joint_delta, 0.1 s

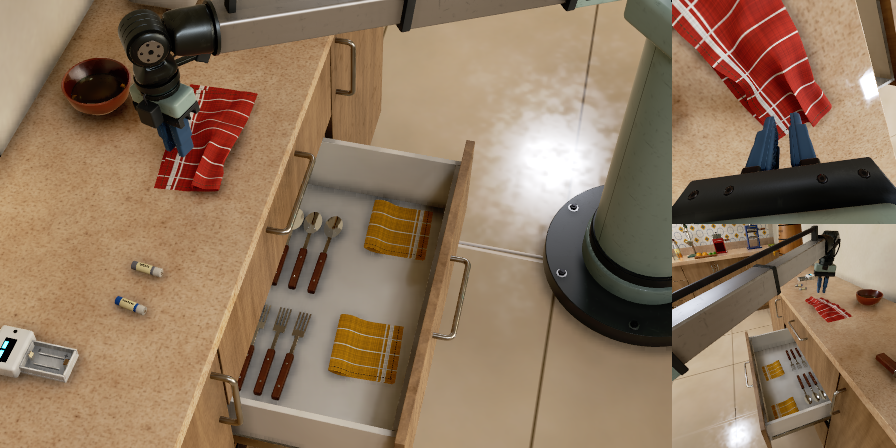R joints 10 97 283 283 4 -102 -35, 1078 -161 500, -7 9 -99, -43 90 11, 18. Camera 1451 991 1770, -31 -54 -78, -86 51 -1

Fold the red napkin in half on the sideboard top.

R497497504504499496407500
